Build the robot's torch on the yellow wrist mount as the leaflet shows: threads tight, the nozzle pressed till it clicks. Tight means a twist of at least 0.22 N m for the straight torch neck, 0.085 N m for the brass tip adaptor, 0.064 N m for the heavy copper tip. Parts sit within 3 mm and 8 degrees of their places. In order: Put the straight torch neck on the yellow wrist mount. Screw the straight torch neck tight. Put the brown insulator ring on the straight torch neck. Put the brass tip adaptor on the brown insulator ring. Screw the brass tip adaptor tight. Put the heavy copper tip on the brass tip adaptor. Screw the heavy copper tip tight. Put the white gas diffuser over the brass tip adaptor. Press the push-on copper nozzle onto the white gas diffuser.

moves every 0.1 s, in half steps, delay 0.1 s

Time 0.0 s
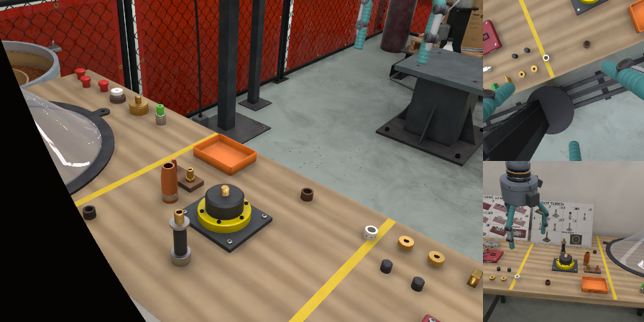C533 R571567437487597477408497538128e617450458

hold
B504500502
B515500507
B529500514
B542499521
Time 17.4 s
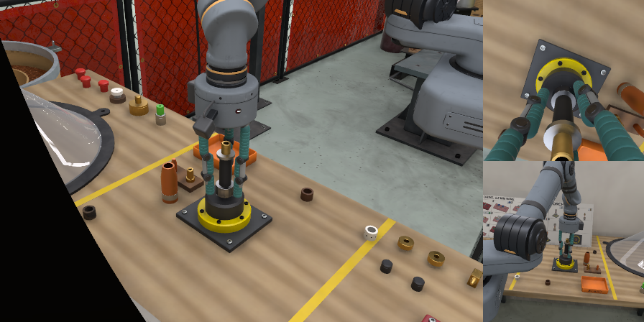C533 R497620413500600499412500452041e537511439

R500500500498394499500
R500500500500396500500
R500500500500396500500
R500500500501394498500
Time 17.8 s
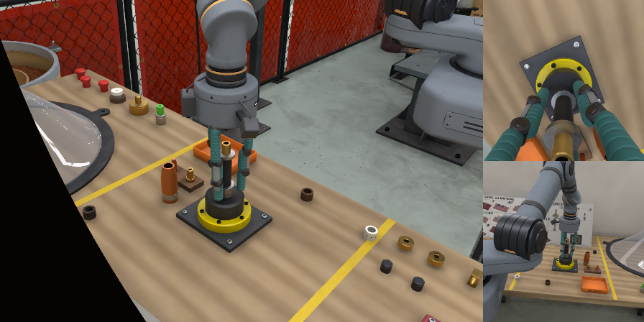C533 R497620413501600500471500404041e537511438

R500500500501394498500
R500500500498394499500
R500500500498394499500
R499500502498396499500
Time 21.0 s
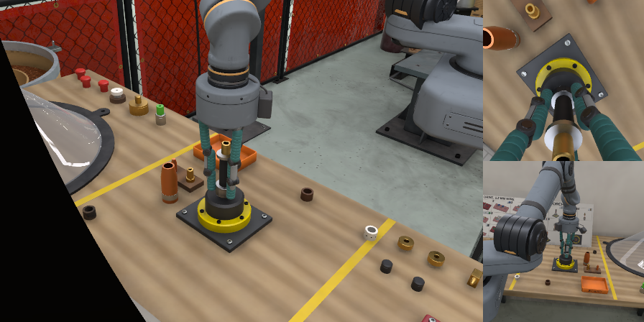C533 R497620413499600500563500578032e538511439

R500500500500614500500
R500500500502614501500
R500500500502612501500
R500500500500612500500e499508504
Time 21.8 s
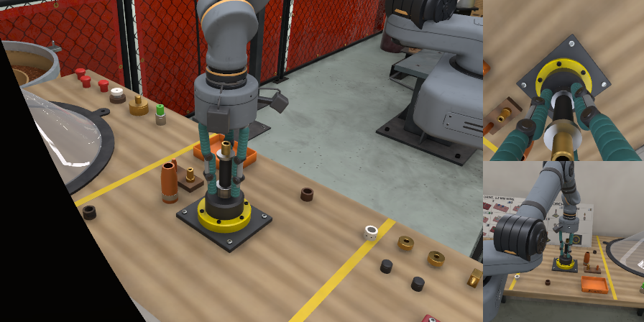C533 R497620413500600501571500429032e537512438

R500500500500614500500
R500500500500612500500
R500500500500612500500
R500500500502612501500
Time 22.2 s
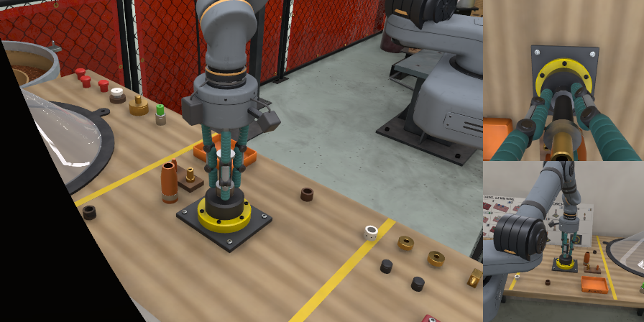C533 R497620413501600500495500400032e537512439

R500500500502612499500
R500500500502614501500
R500500500500614500500
R500500500500612500500
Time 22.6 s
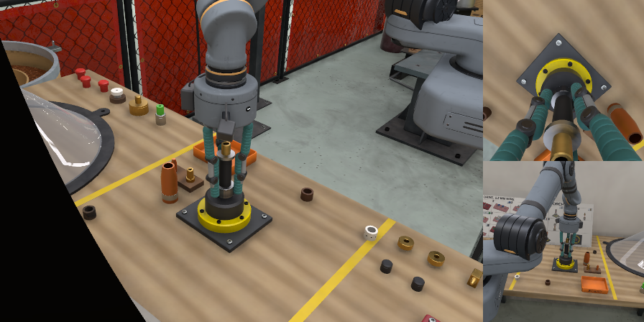C533 R497620413501600499422500437032e537511439

R500500500502612501500
R501500498502612501500e504504501
R500500500502612501500
R500500500500612500500
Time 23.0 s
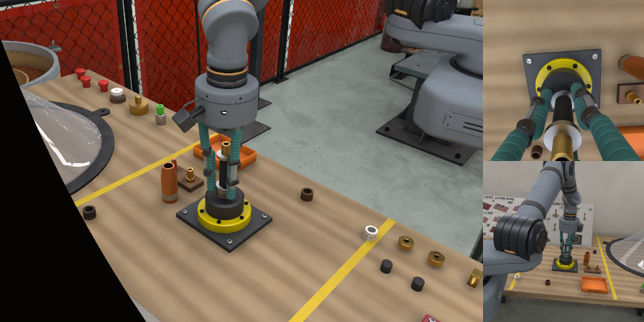C533 R497620413500600499401500515032e537511439

R500500500500614500500
R500500500500610500500
R500500500500576500500
hold
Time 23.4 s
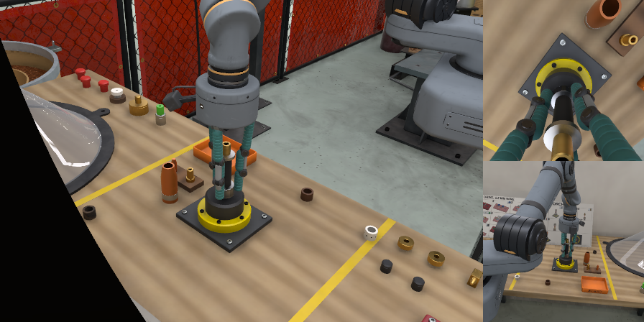C533 R497620413499600499442500581032e537511439

R500500500500506500500
hold
hold
R500500500500500500515
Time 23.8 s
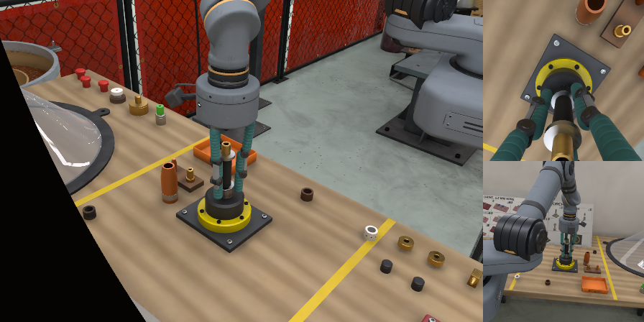C533 R497620413499600499448500585032e537511439

R500500500500500500509
hold
hold
R500500500500496500500
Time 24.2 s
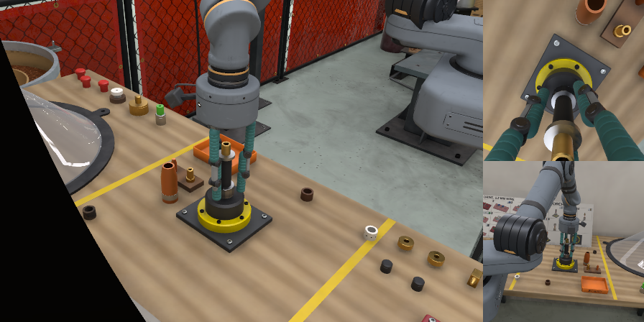C533 R497620413499600499448500585041e537511439

R500500500500462500500
R500500500500418500500
R500500500500394500500
R500500500500388500500
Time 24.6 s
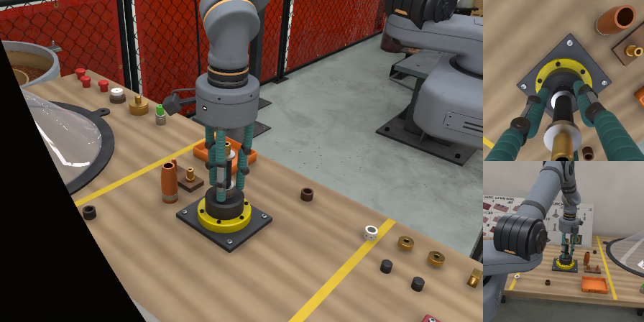C533 R497620413499600499419500558041e537511439

R500500500500388500500
R500500500500388500500
R500500500498388499500
R500500500498386499500
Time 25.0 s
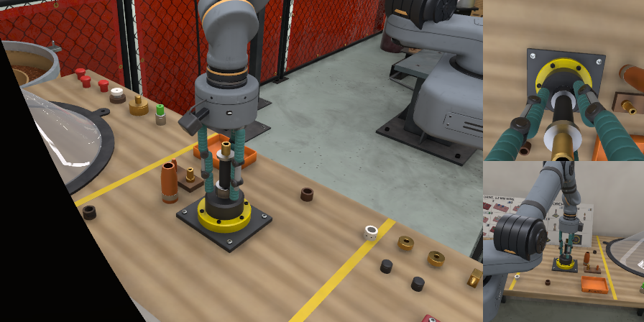C533 R497620413500600499402500479041e537511439

R500500500500386500500
R500500500500388500500
R501500498501388498500
R500500500499388498500
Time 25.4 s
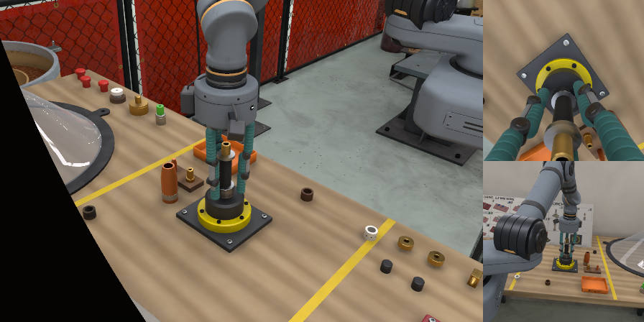C533 R497620413501600500450500413041e537511438

R500500500498388499500
R499500502498388499500
R500500500500388500500
R500500500500388500500
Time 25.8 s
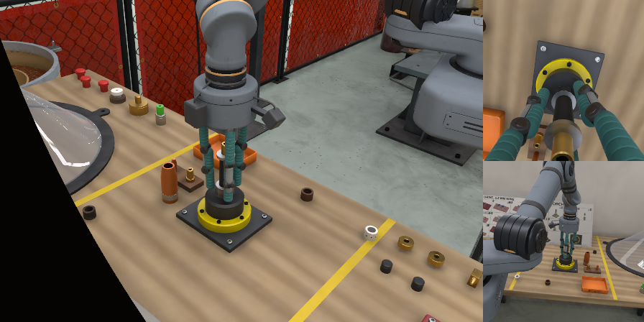C533 R497620413501600500531500405041e537512438

R501500498498388499500
R500500500498388499500
R499500502500388500500
R500500500500386500500
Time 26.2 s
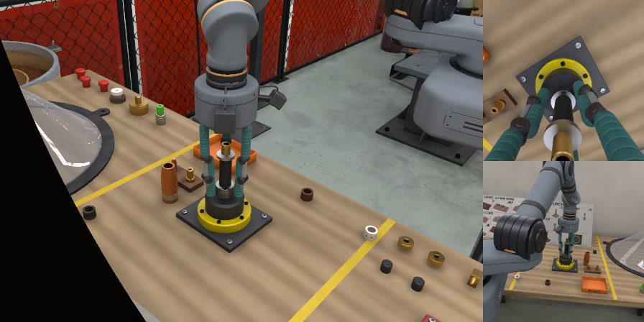C533 R497620413500600501591500459041e537511438

R501500498500386500500e503508503
R500500500500388500500
R499500502500388500500
R500500500501388498500
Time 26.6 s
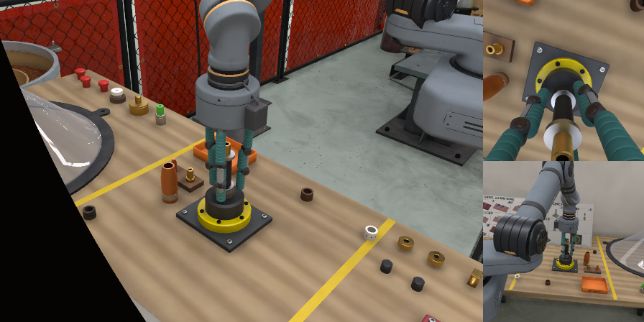C533 R497620413499600501591501541041e538512438

R500500500501388498500
R500500500498388499500
R500500500498388499500
R500500500498390499500
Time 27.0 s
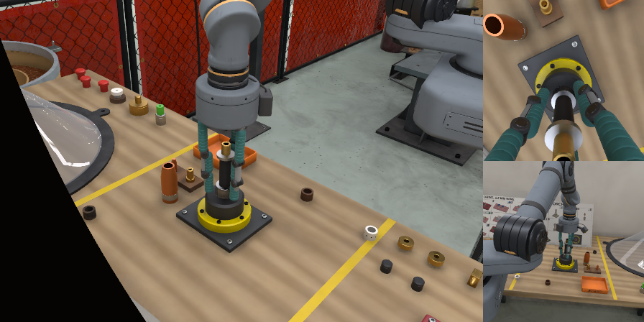C533 R497620413499600500531500595041e538512439

R498500499500424500500
R500500500
R500500500500494500500
R500500500500500500460
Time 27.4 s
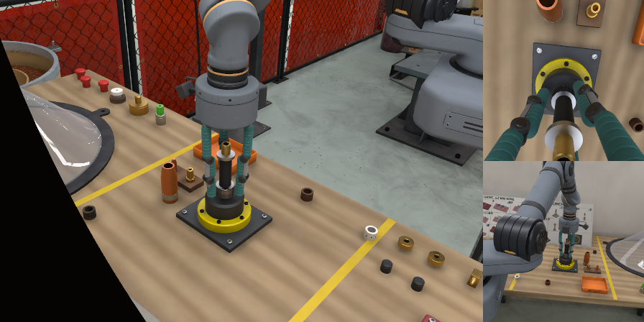C533 R497620413499600500487500599041e538512439

hold
hold
hold
hold
hold
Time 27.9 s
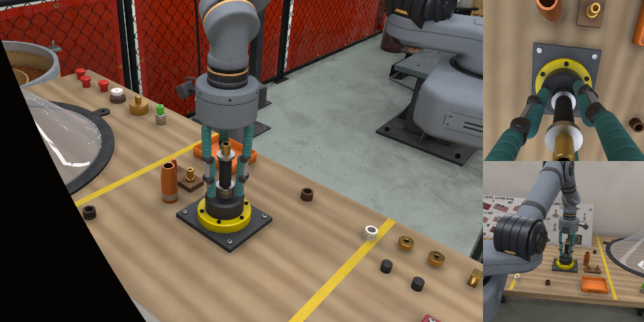C533 R497620413499600500487500599041e538512439

hold
hold
R500500500500502500500
R500500500500538500500
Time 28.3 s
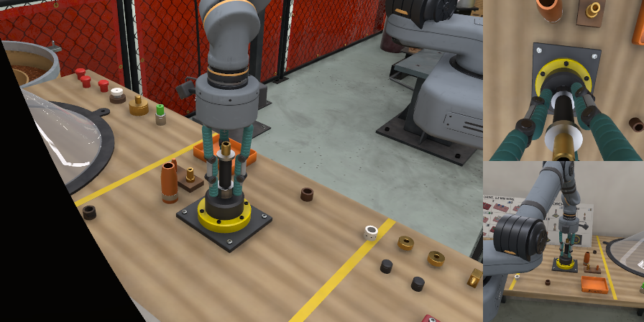C533 R497620413499600500487500599033e538512439

R500500500500582500500
R500500500500606500500
R500500500502612501500
R500500500502612501500
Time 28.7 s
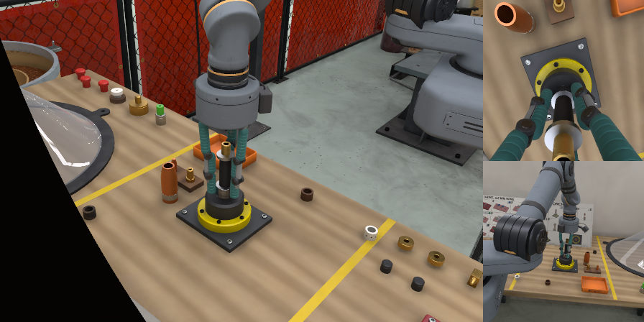C533 R497620413499600500536500593032e537512439

R500500500502612501500
R500500500500614500500
R500500500500614500500
R500500500502612501500e503506503
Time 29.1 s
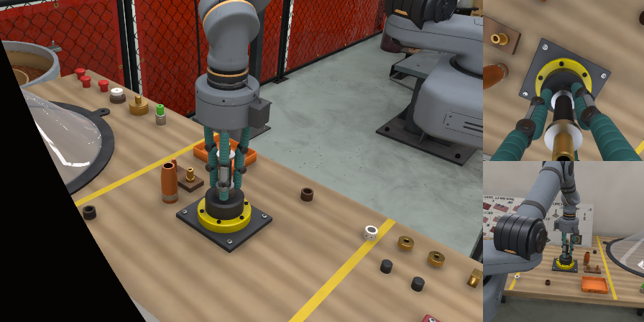C533 R497620413500600501593500536032e537511438

R500500500502612501500
R500500500502612501500
R500500500502612501500
R500500500502614501500
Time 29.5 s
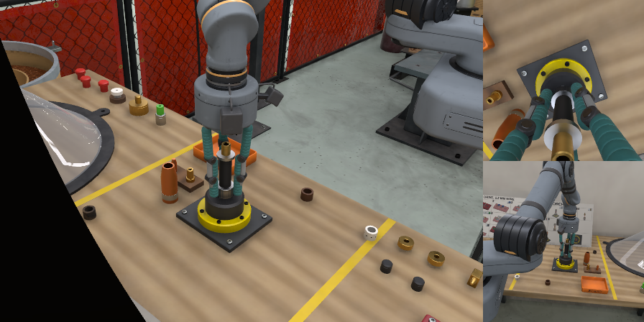C533 R497620413500600501589500455032e537512438

R500500500500614500500
R500500500500612500500
R500500500502612501500
R500500500502612501500
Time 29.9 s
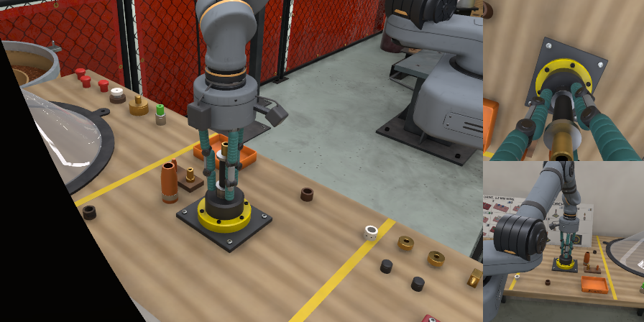C533 R497620413501600500526500403032e537512438

R500500500502612501500
R500500500502614501500
R500500500500614500500
R500500500500612500500
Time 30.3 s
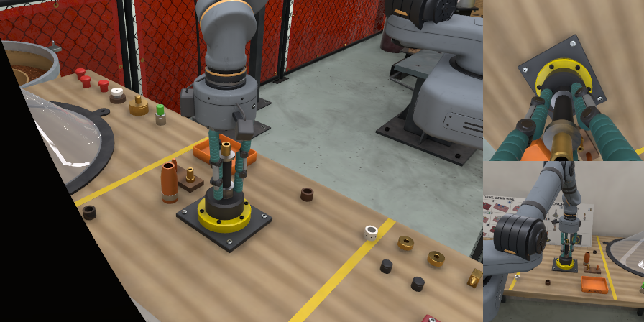C533 R497620413501600500445500416032e537512438

R500500500502612501500
R500500500502612501500
R500500500502612501500
R500500500502614499500e503504503
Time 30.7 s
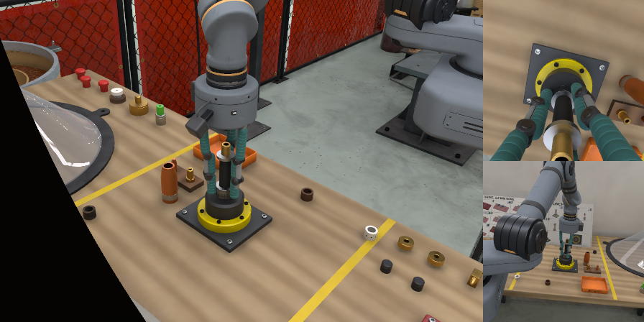C533 R497620413500600499401500484032e537511439

R500500500501614498500
R500500500500612500500
R500500500502610501514
R500500500502576501509
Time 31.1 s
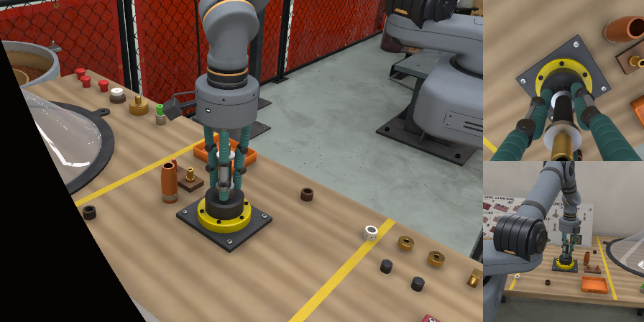C533 R497620413499600499422500563032e537512439

R500500500500530500500
R500500500
R500500500500498500500
R500500500500468500500
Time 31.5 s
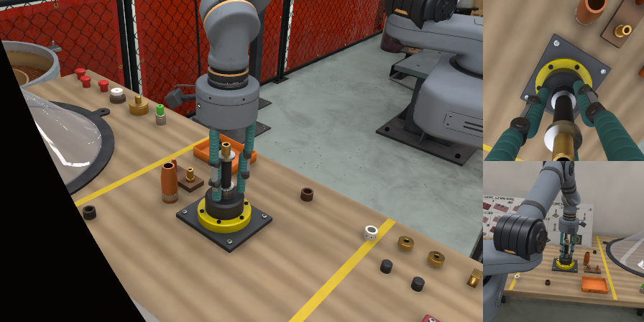C533 R497620413499600499448500585041e537511439

R500500500500428500500
R500500500500406500500
R500500500498402499500
R500500500498402499500
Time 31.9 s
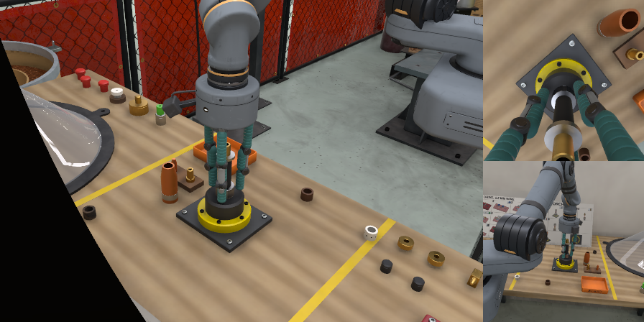C533 R497620413499600499416500555041e537511439

R500500500500402500500
R500500500500402500500
R500500500500402500500
R500500500498402499500
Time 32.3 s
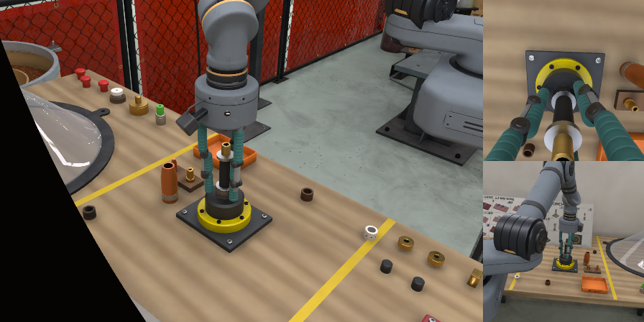C533 R497620413500600499401500485041e537512439

R500500500498402499500
R500500500500402500500
R500500500500404500500
R500500500500434500500
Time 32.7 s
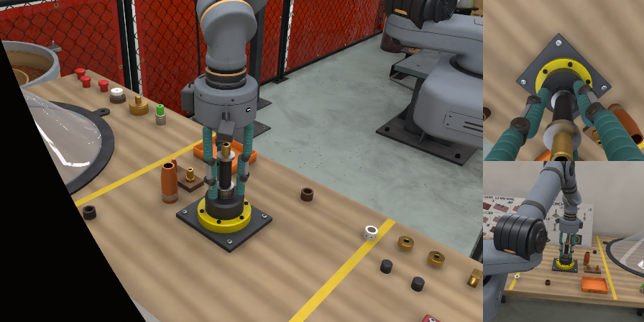C533 R497620413501600499436500423041e537512439

R500500500
R500500500500496500500
R500500500500500500460
hold
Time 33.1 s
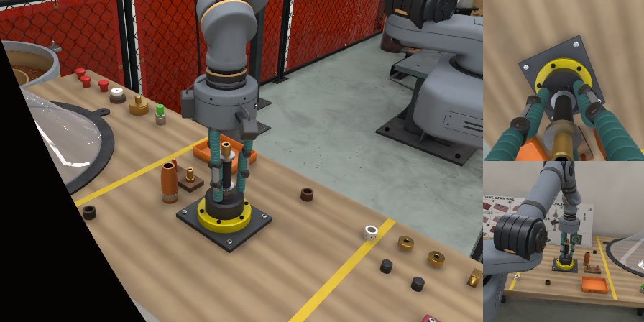C533 R497620413501600500461500408041e537512438

hold
hold
hold
hold
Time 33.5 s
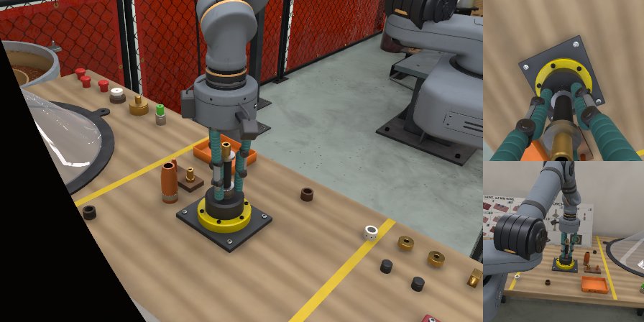C533 R497620413501600500461500408032e537512438

hold
hold
R500500500500536500500
R500500500500570500500
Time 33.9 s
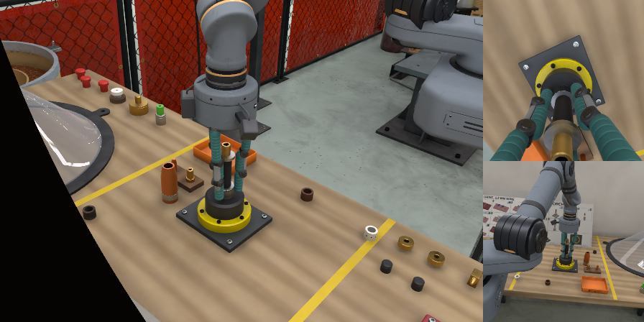C533 R497620413501600500459500409032e537512438

R500500500500584500500
R500500500500584500500
R500500500500584500500e499504502
R500500500500584500500
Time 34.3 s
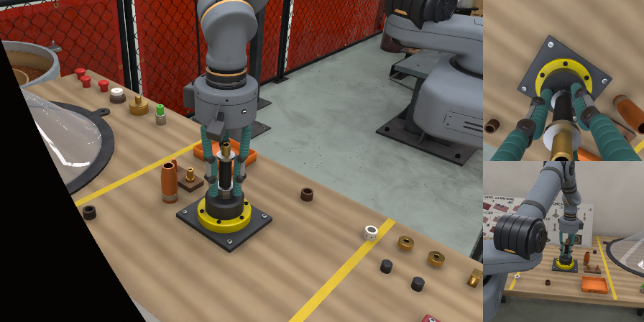C533 R497621413500600499414500450032e537511439

R500500500500584500500
R501500498501584498500
R501500498502586499500
R500500500502586501500
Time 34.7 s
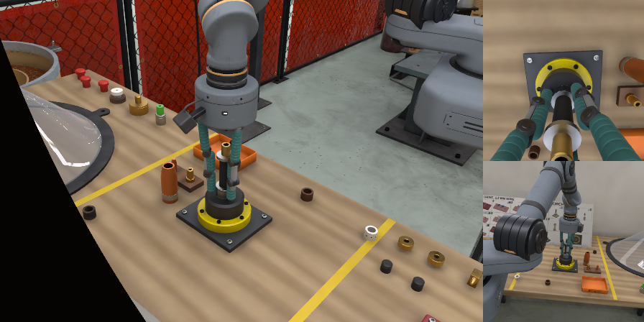C533 R497621413500600499400500510032e537511439

R500500500500584500500
R500500500500580500500
R500500500500552500500
hold
